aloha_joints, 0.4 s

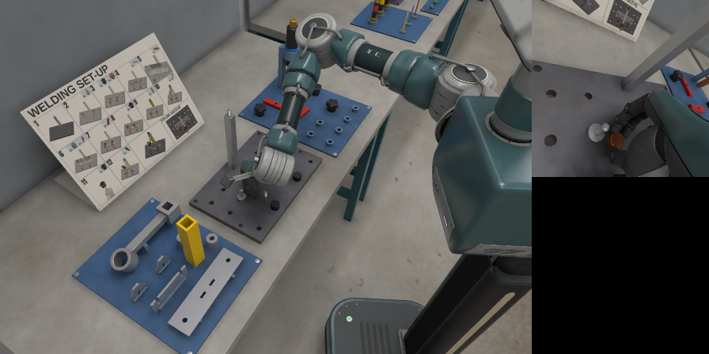R joints 86 44 -115 115 52 -96 144, 467 -203 24, 0 0 -100, 42 -91 0, 16, tips 15 30 124, 24 61 125, 6 61 125, -10 43 56, -22 42 51. Torso joints 686. Base. Camera 399 471 860, 3 -65 -76, -100 -6 1
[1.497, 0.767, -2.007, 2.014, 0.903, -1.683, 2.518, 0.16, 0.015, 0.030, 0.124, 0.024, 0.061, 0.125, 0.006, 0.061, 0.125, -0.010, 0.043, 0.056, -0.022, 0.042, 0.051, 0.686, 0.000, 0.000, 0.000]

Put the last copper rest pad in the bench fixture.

[1.496, 0.766, -2.008, 2.014, 0.902, -1.683, 2.519, 0.22, 0.015, 0.027, 0.124, 0.024, 0.064, 0.125, 0.006, 0.064, 0.125, -0.010, 0.043, 0.056, -0.021, 0.041, 0.052, 0.686, 0.000, 0.000, 0.000]
